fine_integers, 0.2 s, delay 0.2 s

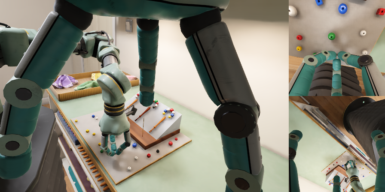R 330 -171 360, 0 0 -100, -57 82 0, 142, tips 0 -82 147, 71 41 147, -71 41 147. L 359 163 46, 0 0 -100, 91 -42 0, 5, tips 0 11 146, 9 -5 146, -9 -5 146. Base. Camera 299 -282 448, 29 87 -41, 95 -29 7
32986,-17120,36026,9449,-29943,-58,14210,0,-8181,14668,7074,4075,14674,-7075,4074,14674,35860,16268,4552,26500,16847,11,493,0,1094,14620,901,-482,14626,-876,-530,14620,0,0,0

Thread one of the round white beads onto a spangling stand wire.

32978,-17113,36024,9450,-29942,-61,14210,0,-8180,14669,7073,4070,14675,-7073,4070,14675,36279,18328,7951,26503,16848,13,0,0,647,14429,271,-164,14306,-276,-130,14320,16,-1,-2
